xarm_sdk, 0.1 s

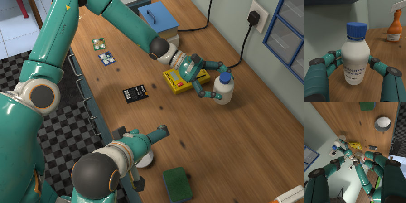R 422 196 281, 10 75 -65, -80 -33 -50, 49, tips 0 -35 145, 12 31 146, -12 31 146. L 559 501 143, 96 -16 -24, -23 -93 -28, 51, tips 0 34 145, 12 -34 147, -12 -34 147. Camera 542 -120 891, -19 54 -82, 94 33 0
right.set_servo_cartesian([422.2, 195.9, 281.3, -142.4, 34.9, -44.1])
right.set_gripper_position(330)
right.move_thumb(0.0, -34.8, 145.2)
right.move_index(11.5, 31.2, 146.2)
right.move_middle(-11.5, 31.2, 146.2)
left.set_servo_cartesian([558.8, 500.7, 142.5, -130.4, -68.6, -61.1])
left.set_gripper_position(341)
left.move_thumb(0.0, 33.9, 144.8)
left.move_index(11.5, -33.8, 146.6)
left.move_middle(-11.5, -33.8, 146.7)

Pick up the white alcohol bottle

right.set_servo_cartesian([423.7, 215.3, 284.1, -160.4, 39.7, -72.3])
right.set_gripper_position(344)
right.move_thumb(0.0, -35.3, 145.6)
right.move_index(11.5, 33.6, 147.0)
right.move_middle(-11.5, 33.6, 147.0)
left.set_servo_cartesian([543.0, 464.5, 142.3, -126.1, -65.2, -74.4])
left.set_gripper_position(240)
left.move_thumb(0.0, -8.2, 125.4)
left.move_index(11.5, 1.7, 133.7)
left.move_middle(-11.5, 2.1, 133.8)
